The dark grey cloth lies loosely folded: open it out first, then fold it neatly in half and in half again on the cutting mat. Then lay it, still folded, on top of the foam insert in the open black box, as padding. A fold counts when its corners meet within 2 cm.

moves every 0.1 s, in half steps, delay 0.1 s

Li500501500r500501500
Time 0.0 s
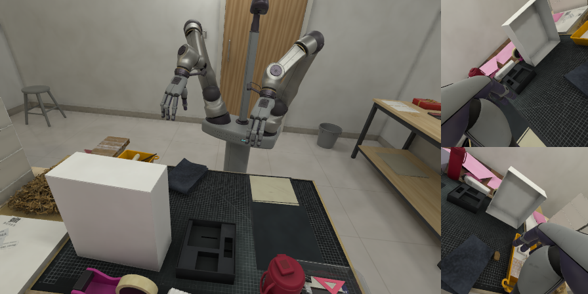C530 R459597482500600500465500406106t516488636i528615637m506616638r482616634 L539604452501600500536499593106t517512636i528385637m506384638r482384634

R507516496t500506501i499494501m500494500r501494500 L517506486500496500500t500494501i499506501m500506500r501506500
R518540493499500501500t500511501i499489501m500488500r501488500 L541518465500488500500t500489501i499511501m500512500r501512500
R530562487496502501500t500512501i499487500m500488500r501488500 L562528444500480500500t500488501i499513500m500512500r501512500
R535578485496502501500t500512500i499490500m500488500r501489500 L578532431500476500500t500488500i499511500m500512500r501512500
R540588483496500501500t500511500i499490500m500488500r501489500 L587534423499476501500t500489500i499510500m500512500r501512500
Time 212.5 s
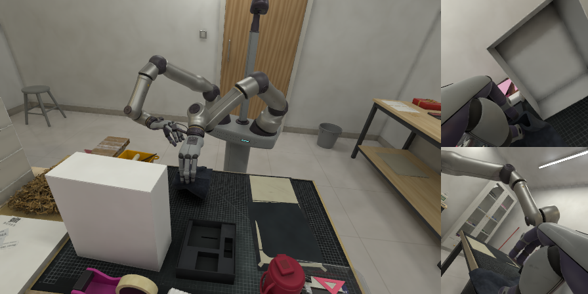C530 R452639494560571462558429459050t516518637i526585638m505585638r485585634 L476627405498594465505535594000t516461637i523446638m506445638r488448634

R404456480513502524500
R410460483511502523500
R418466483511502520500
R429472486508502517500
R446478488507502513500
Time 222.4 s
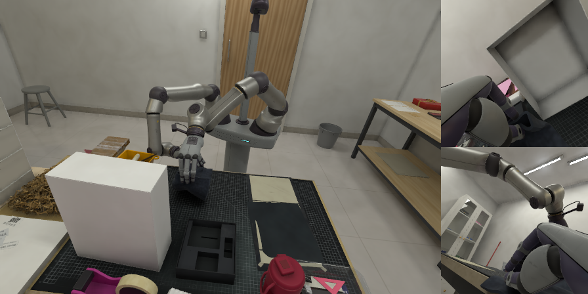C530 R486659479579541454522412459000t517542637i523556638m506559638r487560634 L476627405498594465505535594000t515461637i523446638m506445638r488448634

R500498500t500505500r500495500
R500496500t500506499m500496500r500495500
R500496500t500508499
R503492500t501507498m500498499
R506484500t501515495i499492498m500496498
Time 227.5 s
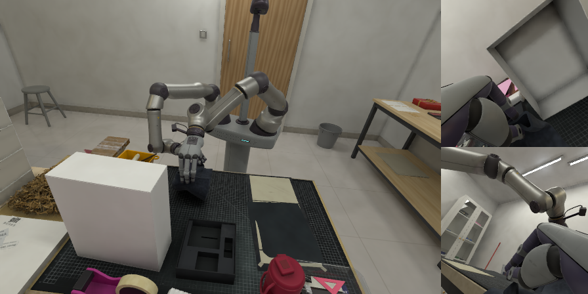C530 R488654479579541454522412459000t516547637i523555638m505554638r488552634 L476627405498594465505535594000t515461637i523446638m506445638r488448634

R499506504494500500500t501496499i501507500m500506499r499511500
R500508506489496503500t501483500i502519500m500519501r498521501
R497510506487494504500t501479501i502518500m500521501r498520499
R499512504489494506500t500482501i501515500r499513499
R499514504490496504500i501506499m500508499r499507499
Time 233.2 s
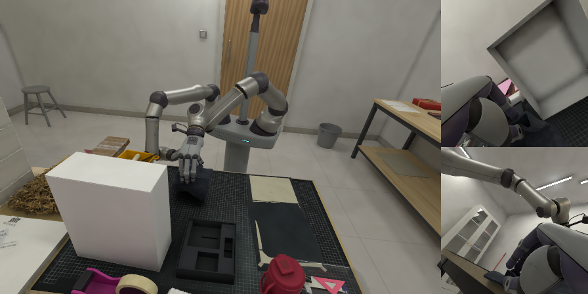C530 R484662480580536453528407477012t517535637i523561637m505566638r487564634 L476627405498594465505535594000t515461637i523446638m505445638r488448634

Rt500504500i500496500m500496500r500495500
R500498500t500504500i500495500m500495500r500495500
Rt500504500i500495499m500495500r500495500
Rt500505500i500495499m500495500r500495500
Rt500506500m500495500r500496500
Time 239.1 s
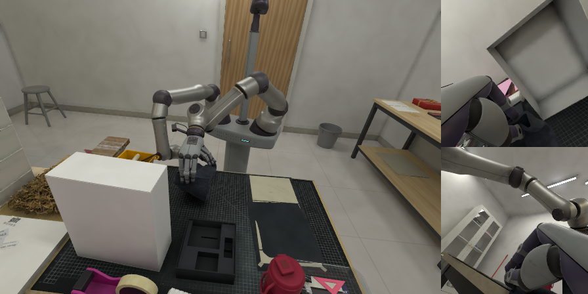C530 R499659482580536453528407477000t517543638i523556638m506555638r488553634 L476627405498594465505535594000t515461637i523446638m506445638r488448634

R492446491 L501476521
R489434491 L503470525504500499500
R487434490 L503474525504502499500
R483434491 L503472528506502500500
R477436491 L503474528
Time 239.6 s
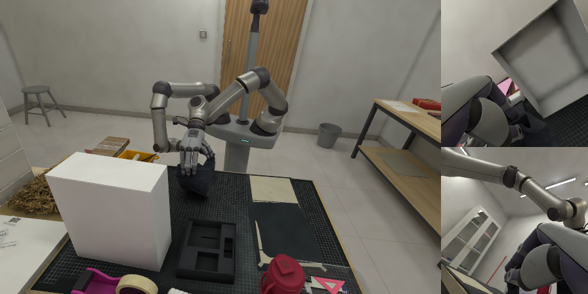C530 R497646480580537453529407477000t517543638i523556638m506555638r488553634 L477622410498595468506533594000t515461637i523446638m505445638r488448634

R467442493 L503476528504500499500
R458446494 L504476530504500499500
R449454497 L503478531504500499500
R448460498 L503480531
R441468500 L504482533503500500500
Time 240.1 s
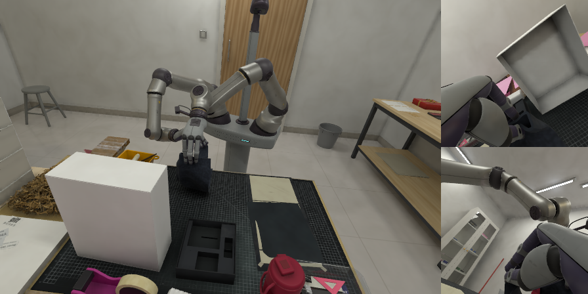C530 R487630479580537453529407477000t517543638i523556638m505555638r488553634 L478615418498596471506529596000t515461637i523446638m505445638r488448634

R436482501 L504480533504500501500
R434496501 L501482533504500499500
R435506503 L504484530504500499500
R436516504 L504486530
R442522504499500501500 L504486527503500500500
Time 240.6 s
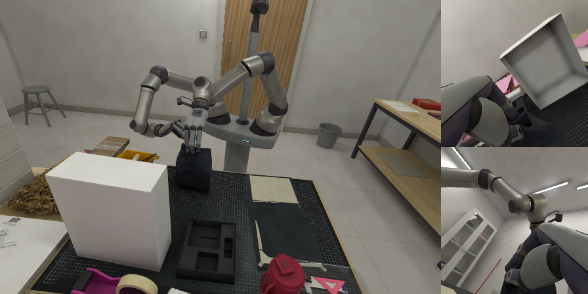C530 R470626479580536453529407477000t517543638i523556638m505555638r488553634 L478610427498597474506526596000t515461637i523446638m506445638r488448634

R450522504 L501488521
R465520501500500500500 L501490516
R480514500 L501494510501500499500
R494504500
hold
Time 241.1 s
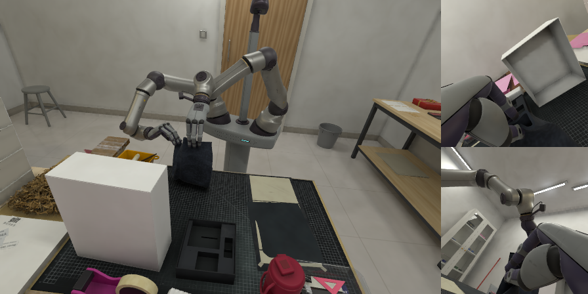C530 R458631479580536453529407478000t517543638i523556638m505555638r488553634 L479607432498597475506525597000t515461637i523446638m506445638r488448634

hold
hold
hold
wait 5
R518512501
R538524504
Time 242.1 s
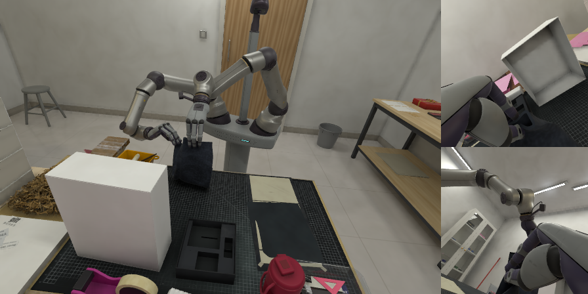C530 R458631479580536453529407478000t517543638i523556638m506555638r488553634 L479607432499597475506525597000t515461637i523446638m505445638r488448634

R548524503
R549518504
R551512503
R551510503
R549512502
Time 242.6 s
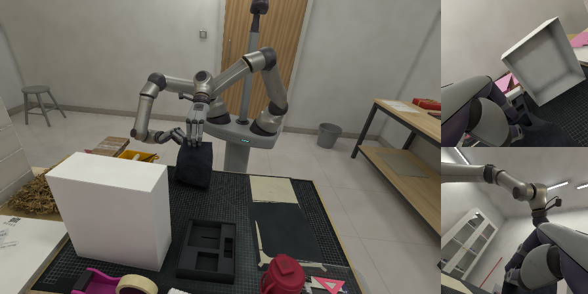C530 R472637480580536453529407478000t517543638i523556638m505555638r488553634 L479607432499597475506525597000t515461637i523446638m505445638r488448634

R549516502
R549520502
R544524502
R544528502
R542530503
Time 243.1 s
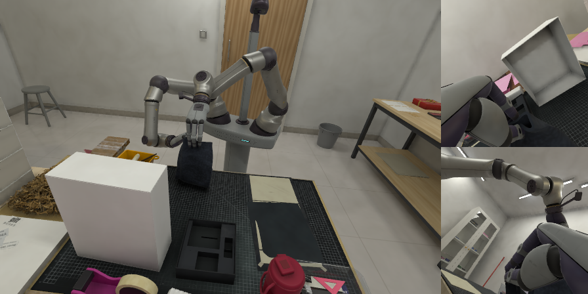C530 R485642481580536453529407478000t517543638i523556638m506555638r488553634 L479607432499597475506525597000t515461637i523446638m505445638r488448634

R540534503
R535540502
R531542500
R527540502
R521536501
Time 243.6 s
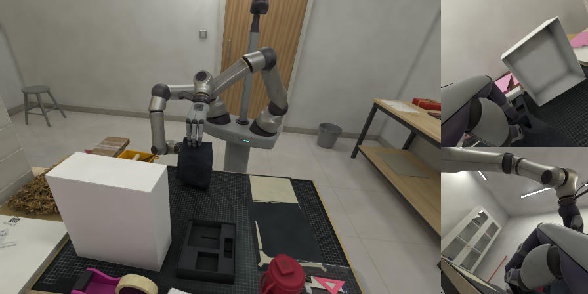C530 R495652482580536453529407478000t517543638i523556638m505555638r488553634 L479607432499597475506525597000t515461637i523446638m506445638r488448634

R516532501
R508518500
R501506501
hold
R500500500
hold
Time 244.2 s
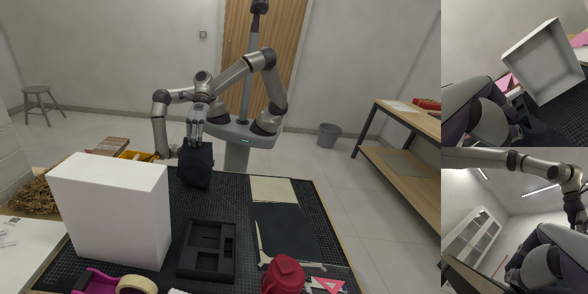C530 R498658482580536453529407478000t517543638i523556638m506555638r488553634 L479607432499597475506525597000t515461637i523446638m505445638r488448634

L499502496
R501496504 L499510479499500501500
R506492509 L497520460497500500500
R507490510 L495524452496500501500
R506490511 L495524452494500500500
R506492511 L496524453494498500500
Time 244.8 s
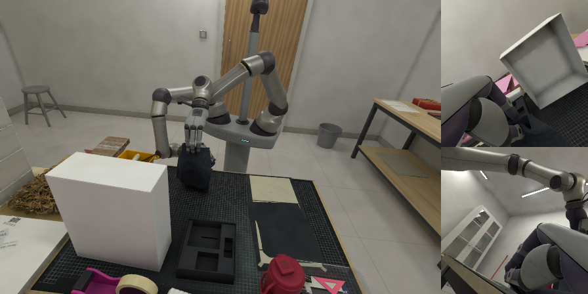C530 R499656483580536453529407478000t517543638i523556638m505555638r488553634 L478611425498596474506526596000t515461637i523446638m505445638r488448634

R504492510 L495528455494498500500
R506492509 L496532456496500501500
R506494509 L496534459494500503500
R504494507 L496536462493500501500
R503494506 L496536462494500500500
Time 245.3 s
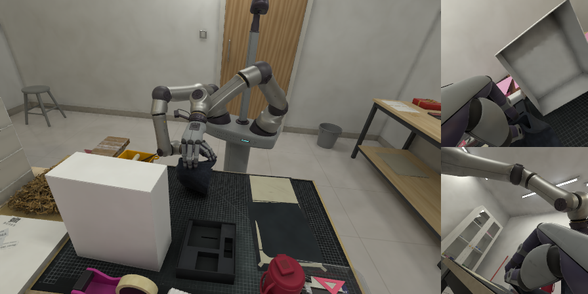C530 R500654486580536453529407477000t517543638i523556638m505555638r488553634 L477619412498595469505531595000t515461637i523446638m505445638r488448634

R503494506 L497532469
R503496506 L499524476496500501500
R503498503 L499512487
R501500501501500499500
R500500500
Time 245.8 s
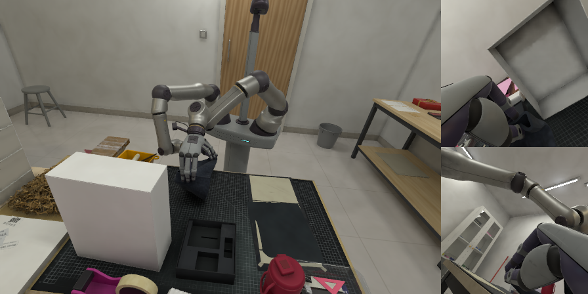C530 R501653487580536453529407478000t517543638i523556638m505555638r488553634 L477627405498594466505534594000t515461637i523446638m506445638r488448634

hold
hold
hold
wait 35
R500500497
R494500486
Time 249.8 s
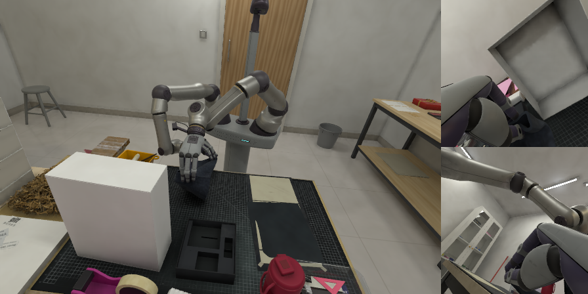C530 R501653487580536453528407477000t517543638i523556638m505555638r488553634 L477626405498594466505534594000t515461637i523446638m506445638r488448634

R492502475
R492508472
R493516473
R496524482
R497528492
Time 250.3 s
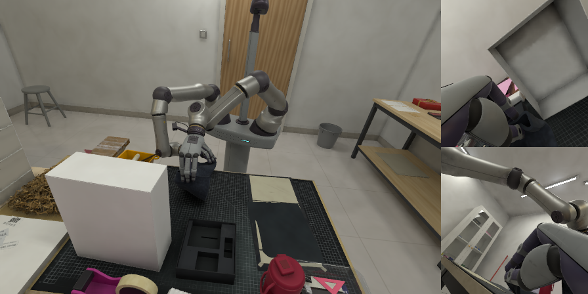C530 R499655481581536453528407477000t517543638i523556638m506555638r488553634 L477626405498594466505534594000t515461637i523446638m506445638r488448634

R499518499499502501500
R500506500
R500500500500500500500
hold
hold
hold
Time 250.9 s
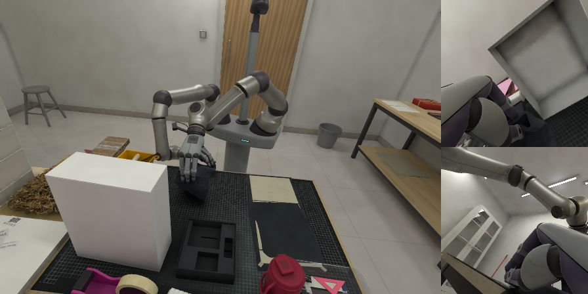C530 R499659480580536453529407477000t517543638i523556638m506555638r488553634 L477626405498594466505534594000t515461637i523446638m505445638r488448634

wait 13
R500502497t502521492i499486495m500495497r500501500
R499504496t501507496i500499499m500506499r499509501
R500504497t500486500i501516501m500514500r498519501
R500504500t500481499i502523500m500528501r498522500
R500504503t500476500i502524499m500521500r498521499
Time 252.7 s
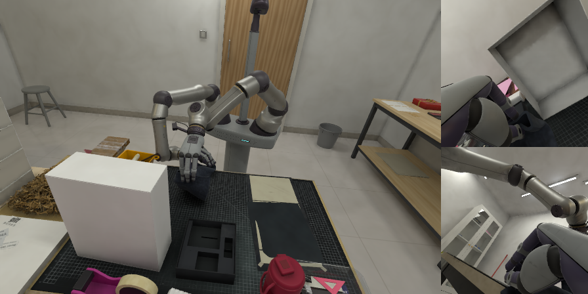C530 R499659480580536453529407477010t517538637i523564640m506565638r487566635 L477626405498594466505534594000t515461637i523446638m506445638r488448634

R500504506t500487499i501514498r499512499
R501504510t500495500i501505499
R501504516
R499504521r500501500
R494502525
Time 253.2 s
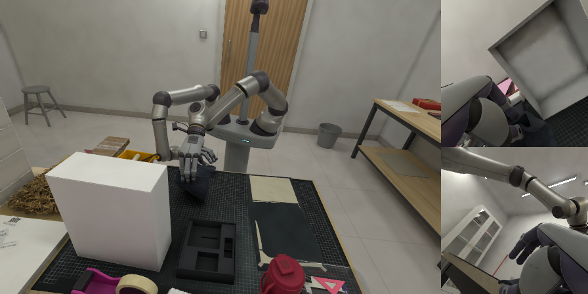C530 R499660482580536453529407477045t517521637i525582638m506582638r485582634 L477626405498594466505534594000t515461637i523446638m505445638r488448634

R490500530
R483500531
R473500527
R465500521
R460502517
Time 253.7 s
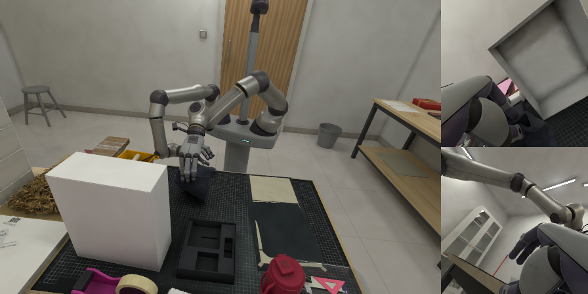C530 R494661490580536452529407477045t517521637i525582638m506582638r485583634 L477626405498594466505534594000t515461637i523446638m505445638r488448634

R462502510
R476500504
hold
hold
R500500500
R496500499
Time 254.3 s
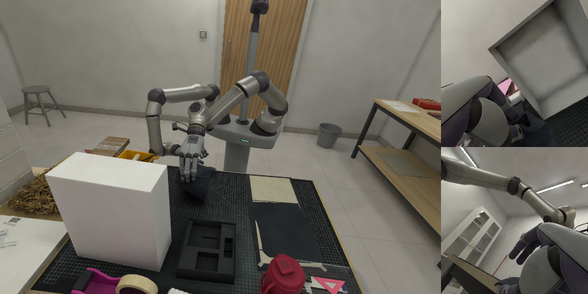C530 R487661492580536453529407477045t517521637i525582638m505582638r485583634 L477626405498594466505534594000t515461637i523446638m505445638r488448634

R480502494
R463506489
R462510484
R469514480
R479516484
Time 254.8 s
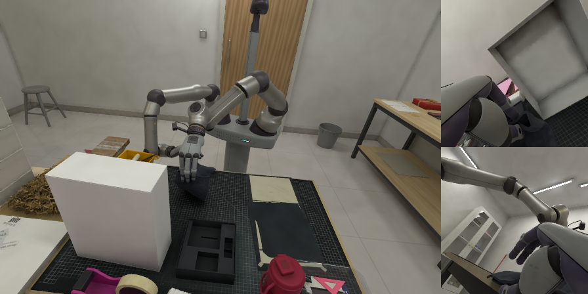C530 R480662489580536453529407478045t517521637i525582638m505582638r485583634 L477626405498594466505534594000t515461637i523446638m505445638r488448634

R487518493
R492518497
R494514500
R492510500
R487504501
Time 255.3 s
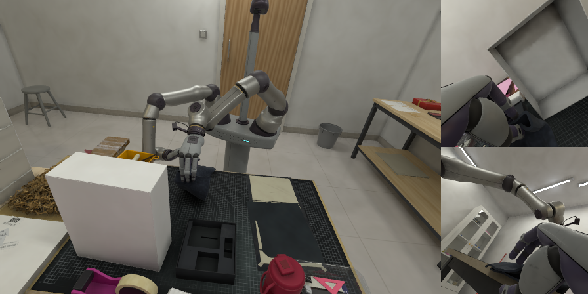C530 R477667487580536453528407478045t517521637i525582638m506582638r485583634 L477626405498594466505534594000t515461637i523446638m506445638r488448634

R486500500
R486500500
R489498503
R493492504
R499484504
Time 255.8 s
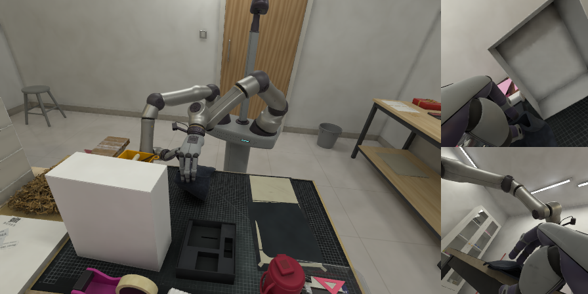C530 R474667488580536453529407477045t517521637i525582638m506582638r485583634 L477626405498594466505534594000t515461637i523446638m505445638r488448634

R501480507
R510482513
R521490518
R532506518
R540520514
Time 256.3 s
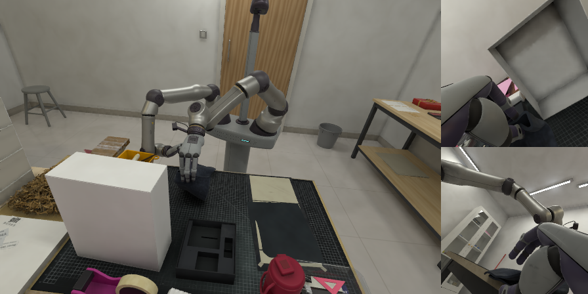C530 R477663491580536452529407477045t517521637i525582638m506582638r485583634 L477626405498594466505534594000t515461637i523446638m505445638r488448634

R527516507
hold
hold
hold
R509496489
R514494477501498501500
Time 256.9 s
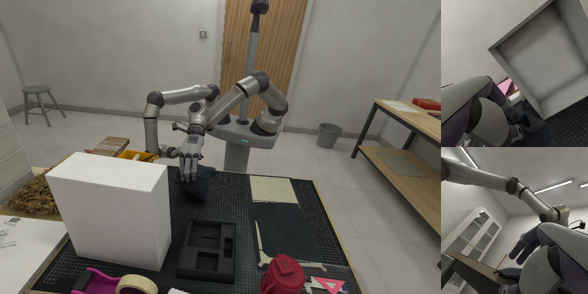C530 R481665492580536453529407477045t517521637i525582638m506582638r485583634 L477626405498594466505534594000t515461637i523446638m505445638r488448634

R513500476
R504508479
R500514489
R497518497
R493514501
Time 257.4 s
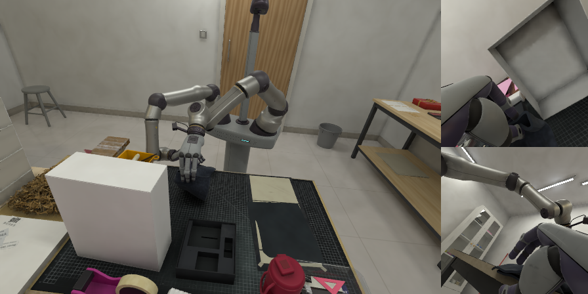C530 R483667488581537454529407477045t517521637i525582638m505582638r485583634 L477626405498594466505534594000t515461637i523446638m505445638r488448634

R487508501
R484502501
R482498501
R482498501
R484498501
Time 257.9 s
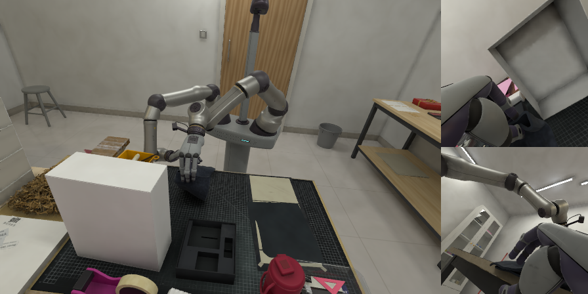C530 R479668488581537454529407477045t517521637i525582638m505582638r485583634 L477626405498594466505534594000t515461637i523446638m506445638r488448634

R492498500
hold
hold
R499488501499502499500
R501476504
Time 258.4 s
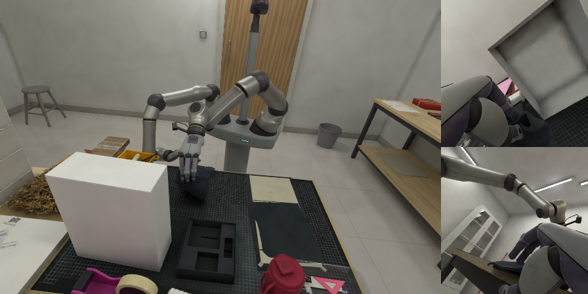C530 R478668488581537453529407477045t517521637i525582638m505582638r485583634 L477626405498594466505534594000t515461637i523446638m505445638r488448634

R508476506
R520482503
R525490497
R525496494
R514500497
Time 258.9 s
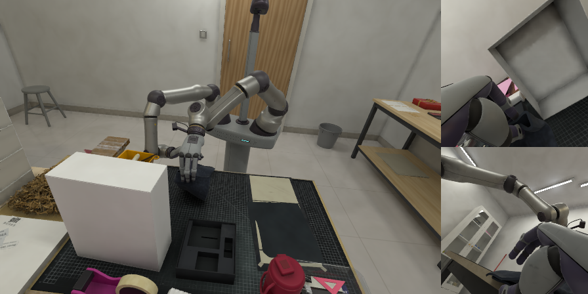C530 R482663488580536453529407478045t517521637i525582638m505582638r485583634 L477626405498594466505534594000t515461637i523446638m505445638r488448634

R506500500
hold
hold
R496506493500498511500t500498500i500502500m500502500r500502500
R492510486500496520500t500497500i500503500m500503500r500503500
R492508477499494524500t500497500i500503500m500503500
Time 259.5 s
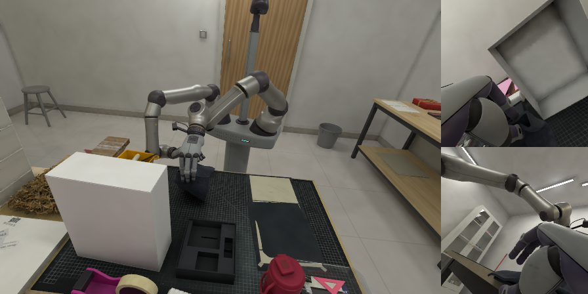C530 R483664487579539453532408478046t517520637i525582638m506583638r485583634 L477626405498594466505534594000t515461637i523446638m506445638r488448634

R492506472498492527500r500502500
R494500469499494521500
R497496475500496514500
R499494484500498508500
R499496493
